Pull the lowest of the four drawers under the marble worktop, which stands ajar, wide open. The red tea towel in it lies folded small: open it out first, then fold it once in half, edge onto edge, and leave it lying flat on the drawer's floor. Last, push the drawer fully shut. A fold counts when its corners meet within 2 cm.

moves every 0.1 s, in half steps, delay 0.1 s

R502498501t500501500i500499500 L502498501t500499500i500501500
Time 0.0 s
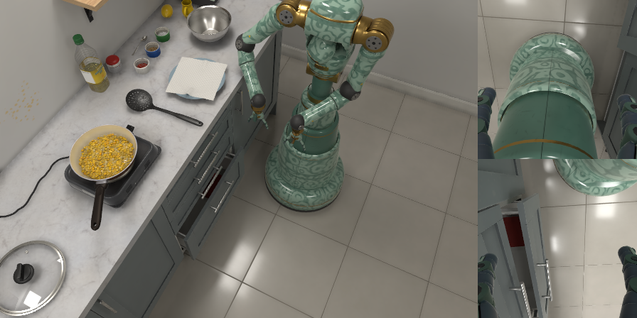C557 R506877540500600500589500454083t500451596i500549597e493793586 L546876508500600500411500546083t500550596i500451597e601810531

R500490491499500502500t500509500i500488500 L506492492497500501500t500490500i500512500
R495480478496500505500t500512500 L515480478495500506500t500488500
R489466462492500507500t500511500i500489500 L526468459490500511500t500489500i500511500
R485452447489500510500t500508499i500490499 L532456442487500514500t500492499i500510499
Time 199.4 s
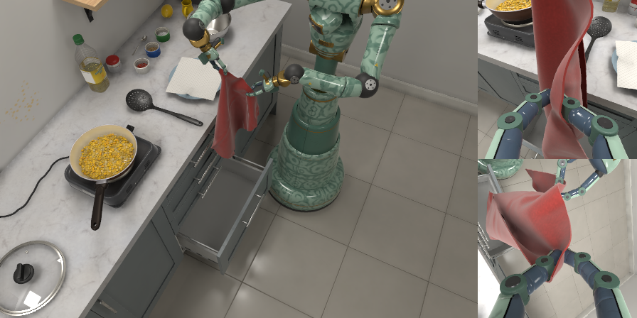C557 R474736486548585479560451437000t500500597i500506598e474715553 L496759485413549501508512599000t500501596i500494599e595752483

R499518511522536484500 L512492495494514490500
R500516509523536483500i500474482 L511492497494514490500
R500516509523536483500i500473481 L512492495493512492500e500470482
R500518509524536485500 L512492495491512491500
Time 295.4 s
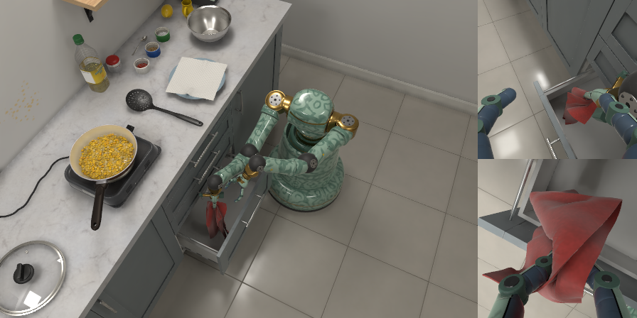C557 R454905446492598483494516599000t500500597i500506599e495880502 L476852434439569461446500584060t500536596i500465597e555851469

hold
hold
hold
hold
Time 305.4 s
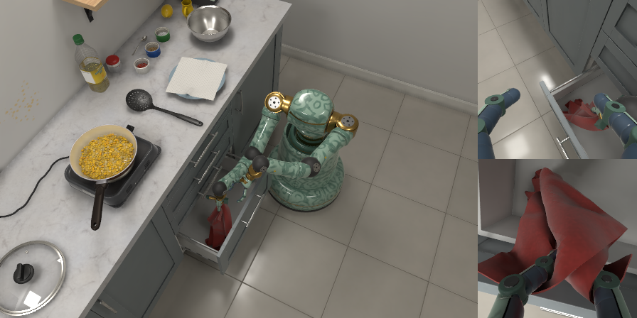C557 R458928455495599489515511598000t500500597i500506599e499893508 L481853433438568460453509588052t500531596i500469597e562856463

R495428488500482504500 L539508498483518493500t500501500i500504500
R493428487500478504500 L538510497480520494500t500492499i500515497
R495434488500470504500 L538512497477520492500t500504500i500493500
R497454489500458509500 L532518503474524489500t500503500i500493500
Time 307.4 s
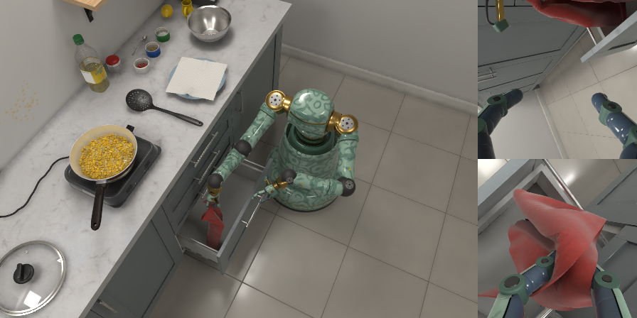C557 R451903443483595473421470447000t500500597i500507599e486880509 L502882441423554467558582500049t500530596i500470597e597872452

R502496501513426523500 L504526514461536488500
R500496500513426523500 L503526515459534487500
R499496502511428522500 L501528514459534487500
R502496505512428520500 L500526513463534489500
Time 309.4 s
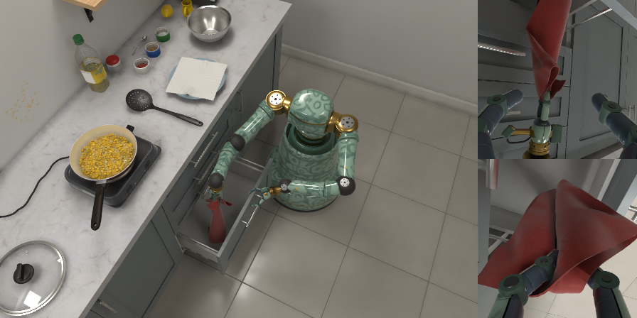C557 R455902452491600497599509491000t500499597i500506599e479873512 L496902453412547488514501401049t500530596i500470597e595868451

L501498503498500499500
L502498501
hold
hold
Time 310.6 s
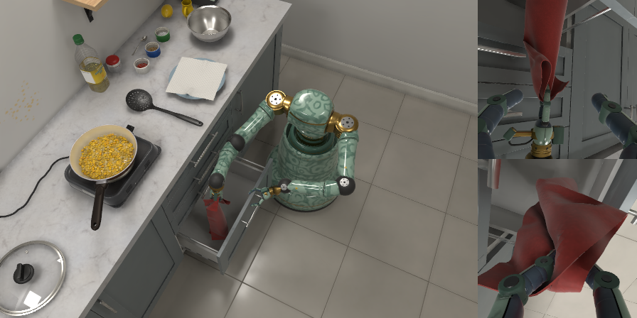C557 R456902452491600498599509492000t500499597i500506599e479873512 L496902453413547488514500401049t500530596i500470597e594868451

hold
hold
hold
hold
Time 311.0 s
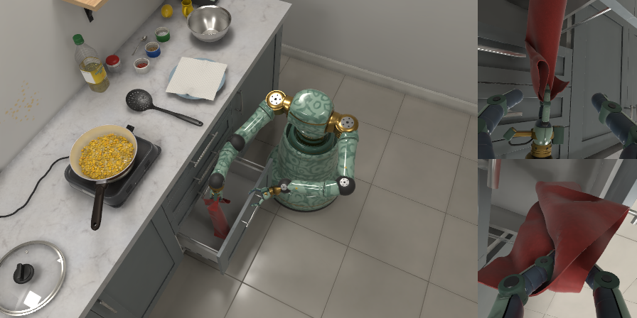C557 R456902452491600498599509492000t500499597i500506599e479873512 L496902453413547488514500401049t500530596i500470597e594868451

hold
hold
hold
hold
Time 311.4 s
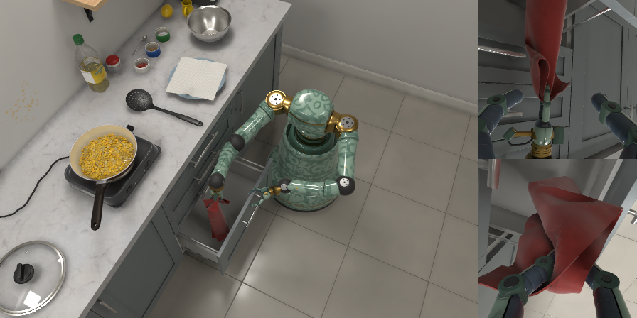C557 R456902452491600498599509492000t500499597i500506599e479873512 L496902453413547488514500401049t500530596i500470597e594868451

hold
hold
hold
hold
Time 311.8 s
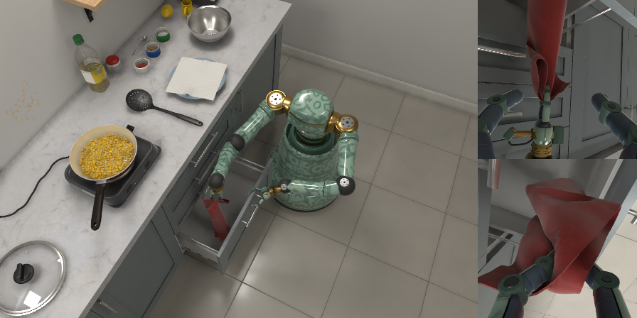C557 R456902452491600498599509492000t500499597i500506599e479873512 L496902453413547488514500401049t500530596i500470597e594868451

hold
hold
hold
hold
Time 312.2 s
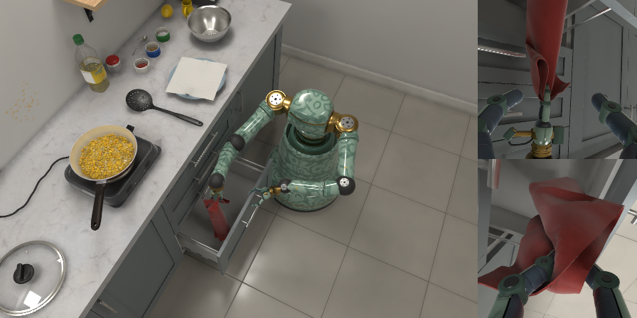C557 R456902452491600498599509492000t500499597i500506599e479873512 L496902453413547488514500401049t500530596i500470597e594868451

hold
hold
hold
hold
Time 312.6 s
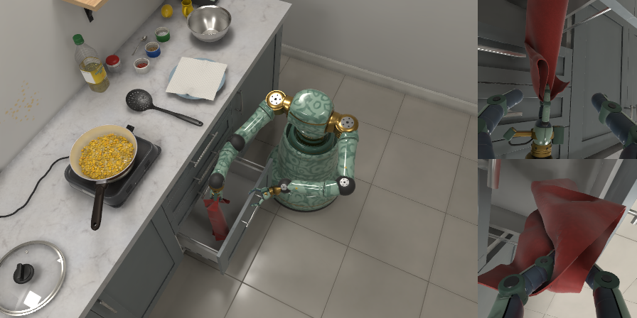C557 R456902452491600498599509492000t500499597i500506599e479873512 L496902453413547488514500401049t500530596i500470597e594868451

hold
hold
hold
hold
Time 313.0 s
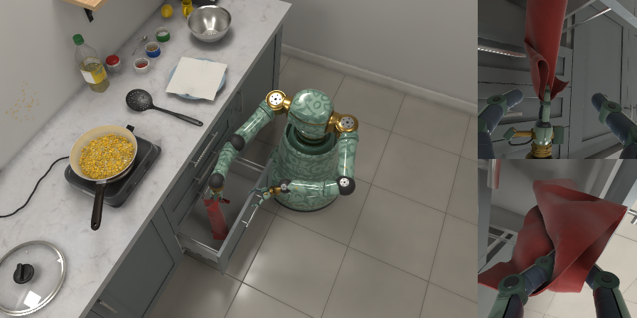C557 R456902452491600498599509492000t500499597i500506599e479873512 L496902453413547488514500401049t500530596i500470597e594868451

hold
hold
hold
hold
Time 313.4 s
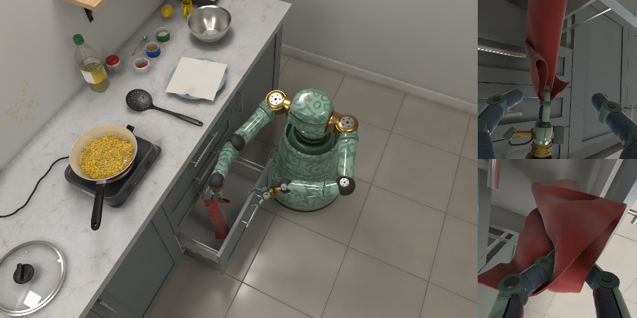C557 R456902452491600498599509492000t500499597i500506599e479873512 L496902453413547488514500401049t500530596i500470597e594868451

hold
hold
hold
hold
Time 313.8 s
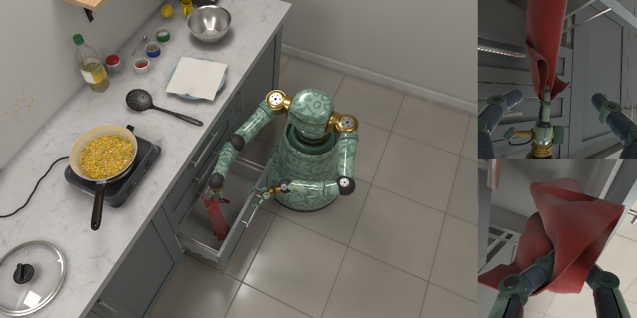C557 R456902452491600498599509492000t500499597i500506599e479873512 L496902453413547488514500401049t500530596i500470597e594868451

hold
hold
hold
hold
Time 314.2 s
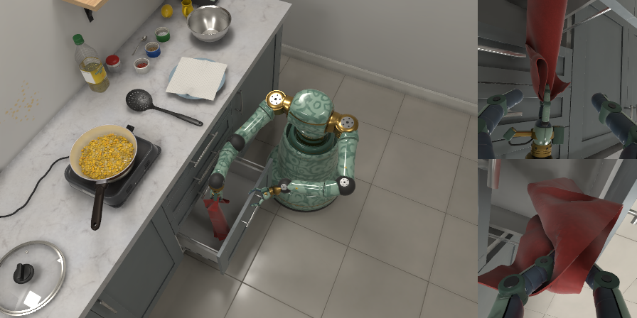C557 R456902452491600498599509492000t500499597i500506599e479873512 L496902453413547488514500401049t500530596i500470597e594868451

hold
hold
hold
hold
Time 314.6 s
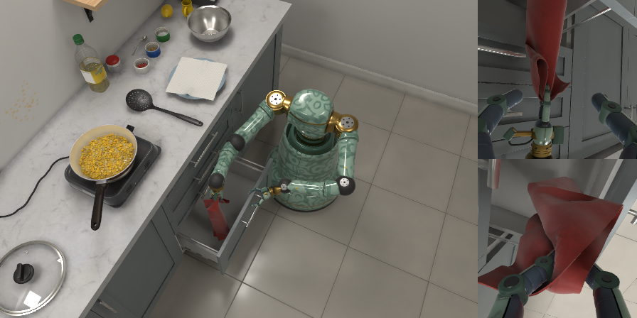C557 R456902452491600498599509492000t500499597i500506599e479873512 L496902453413547488514500401049t500530596i500470597e594868451

hold
hold
hold
hold
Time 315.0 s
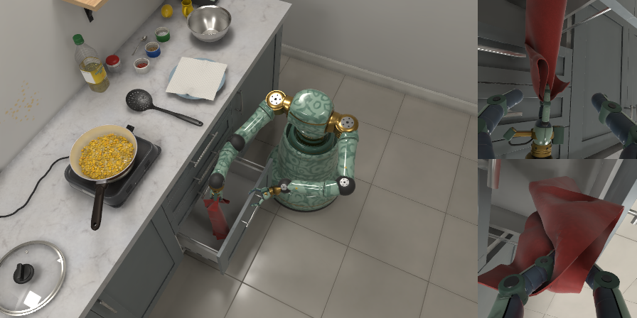C557 R456902452491600498599509492000t500499597i500506599e479873512 L496902453413547488514500401049t500530596i500470597e594868451

hold
hold
hold
hold
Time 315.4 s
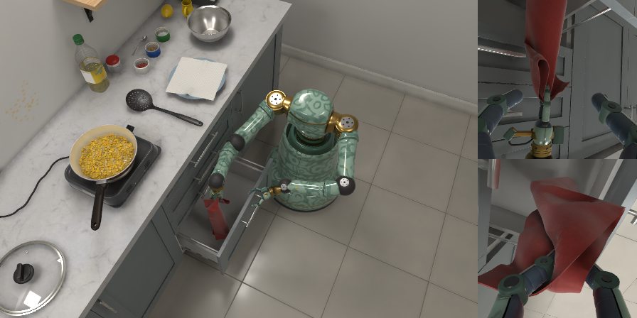C557 R456902452491600498599509492000t500499597i500506599e479873512 L496902453413547488514500401049t500530596i500470597e594868451

hold
hold
hold
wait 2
L482506504503498506500t500498500i500502500
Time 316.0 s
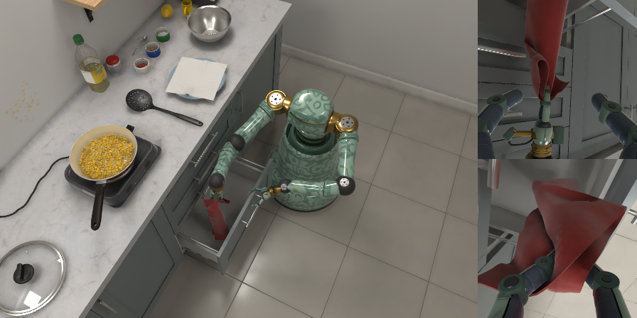C557 R456902452491600498599509492000t500499597i500506599e479873512 L496902453413547488514500401049t500530596i500470597e594868451

L462514507510494512500t500492499i500511499
R501498503 L448518509512492515500t500496500i500503500
L443518509511492517500t500492499i500512498
L443520510511494517500t500501500i500498500
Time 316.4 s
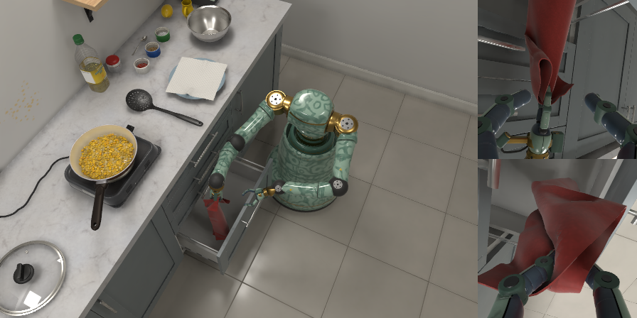C557 R455902452491600498599509492000t500499597i500506599e479873512 L485906454409538487518509402037t500525596i500477596e586878455

L445520509509494516500
L453514507508494511500
L465510506
L472506506501498503500
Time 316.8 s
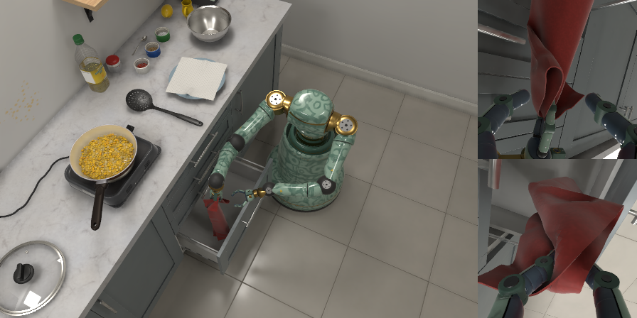C557 R455902452491600498599509492000t500499597i500506599e479873512 L474910456406532486520516403040t500526596i500475596e577886462

L472506506
L472506506
L475506505
L476504503
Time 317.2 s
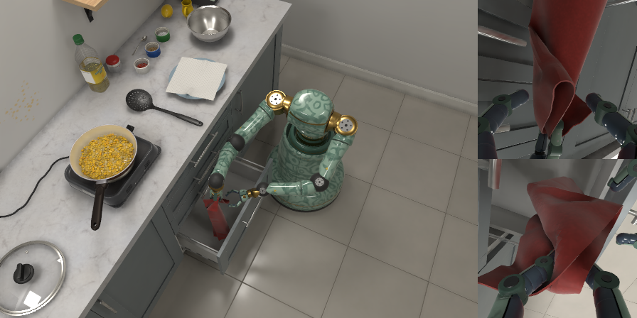C557 R455902452491600498599509492000t500499597i500506599e479873512 L468911457406531485521516404041t500526596i500474596e570886466

L479502505
L489500503
hold
L502498501
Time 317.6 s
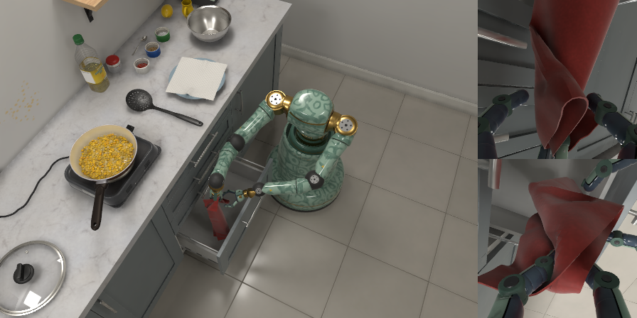C557 R455902452491600498599509492000t500499597i500506599e479873512 L465912457406531485521516404041t500526596i500474596e567885468

hold
hold
hold
hold
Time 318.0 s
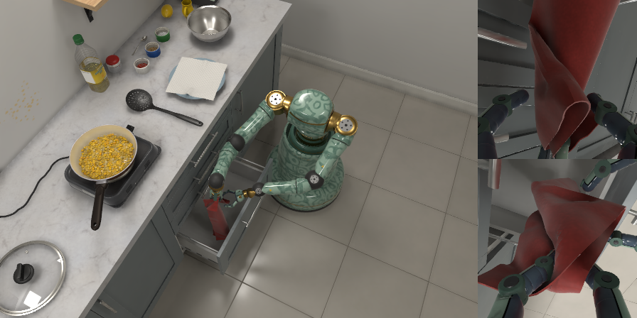C557 R455902452491600498599509492000t500499597i500506599e479873512 L464912457406531485521516404041t500526596i500474596e567885468

hold
hold
hold
hold
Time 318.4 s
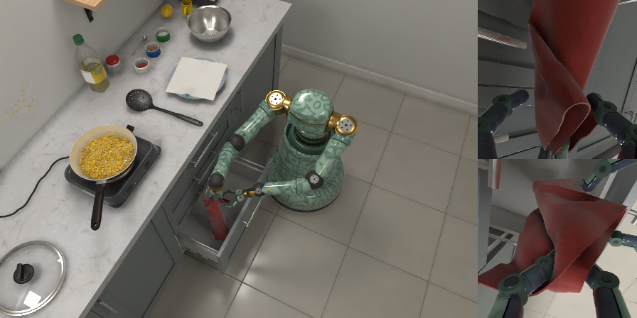C557 R455902452491600498599509492000t500499597i500506599e479873512 L464912457406531485521516404041t500526596i500474596e567885468

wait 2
L502502501t500495500i500505500
L501506503
hold
Lt500496500i500505500
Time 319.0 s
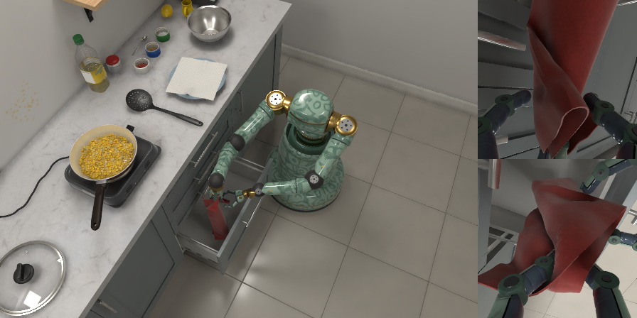C557 R455902452491600498599509492000t500499597i500506599e479873512 L464913457406531485521516404033t500522596i500478596e566886469

Lt500496500i500504500
Lt500496500i500504500
Lt500496500i500504500
Lt500496500i500504500
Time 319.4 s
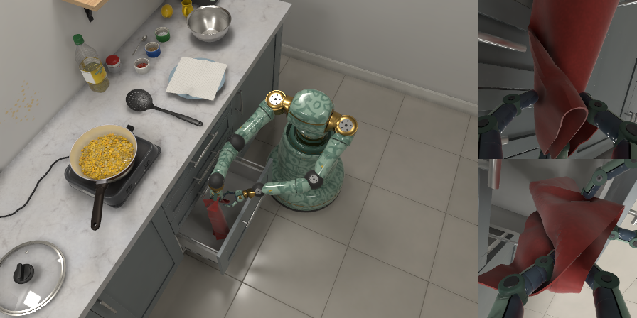C557 R455902452491600498599509492000t500499597i500506599e479873512 L464913457406531485521516404025t500518596i500482596e566886469

Lt500496500i500504500
Lt500496500i500504500
Lt500496500i500504500
Lt500496500i500504500
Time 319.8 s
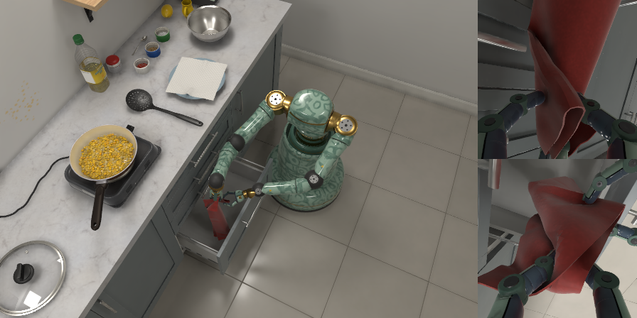C557 R455902452491600498599509492000t500499597i500506599e479873512 L464913457406531485521516404014t500512596i500487596e566886469

Lt500496500i500504500
Lt500496500i500504500
Lt500496500i500504500
Lt500496500i500504500
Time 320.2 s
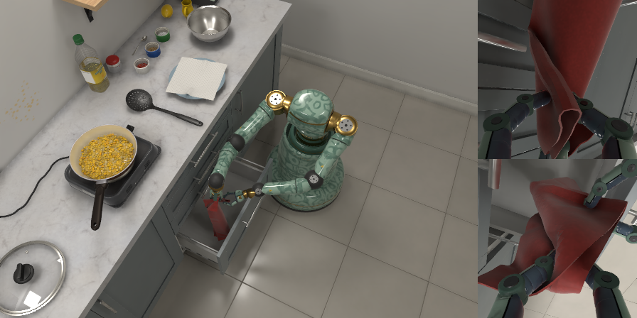C557 R455902452491600498599509492000t500499597i500506599e479873512 L464913457406531485521516404005t500508596i500491596e566886469

Lt500496500i500504500
Lt500496500i500504500
Lt500496500
Lt500495500i500499500
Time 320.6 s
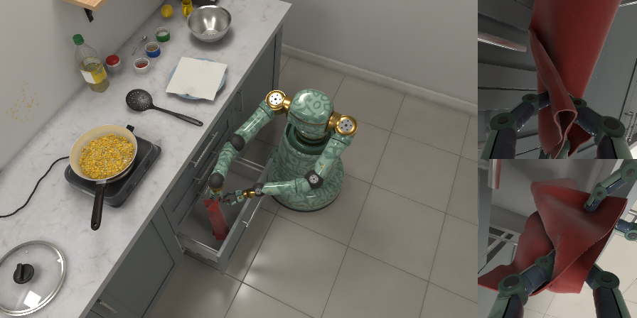C557 R455902452491600498599509492000t500499597i500506599e479873512 L464913457406531485521516404000t500504597i500493597e566886469

Lt500494500
Lt500494499i500500499
Lt500494496i500513495
Lt500489492i500523488
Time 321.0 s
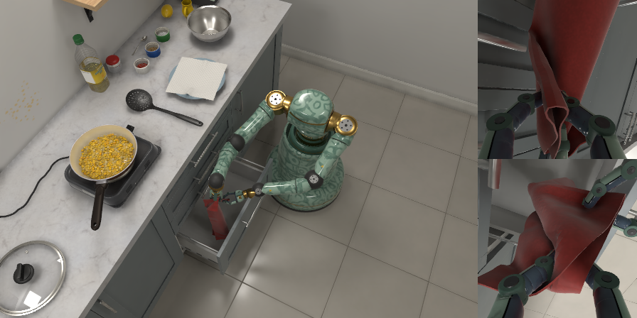C557 R455902452491600498599509492000t500499597i500506599e479873512 L464913457406531485521516404000t500501597i500490598e566886469

Lt500484488i500529482
Li500527483
Lt500483489
hold
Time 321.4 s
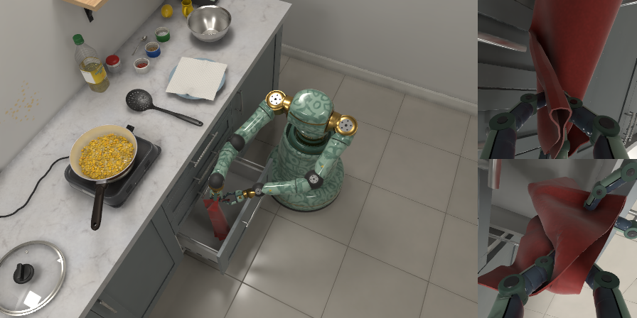C557 R455902452491600498599509492000t500499597i500506599e479873512 L464913457406531485521516404000t500503597i500492597e566886469

hold
hold
hold
hold
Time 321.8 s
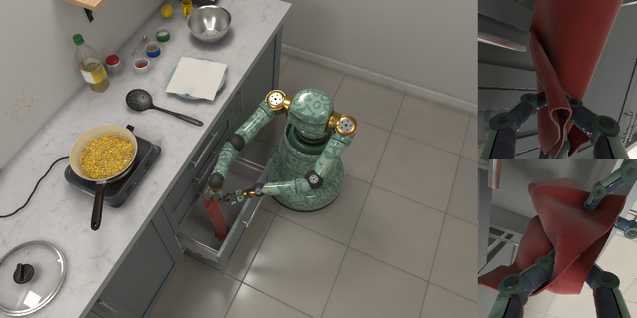C557 R455902452491600498599509492000t500499597i500506599e479873512 L464913457406531485521516404000t500503597i500492597e566886469

hold
hold
hold
hold
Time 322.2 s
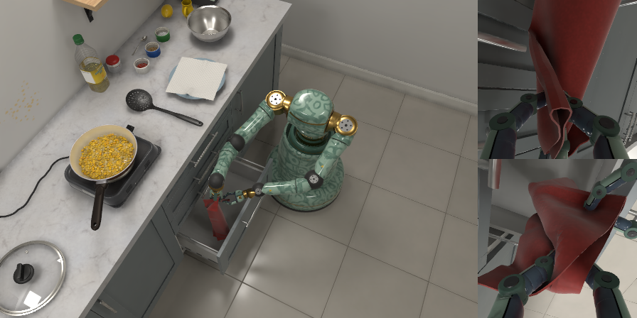C557 R455902452491600498599509492000t500499597i500506599e479873512 L464913457406531485521516404000t500503597i500492597e566886469

hold
hold
hold
hold
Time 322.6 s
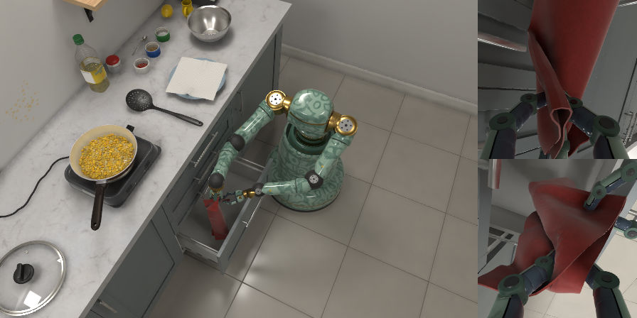C557 R455902452491600498599509492000t500499597i500506599e479873512 L464913457406531485521516404000t500503597i500492597e566886469

hold
hold
hold
hold
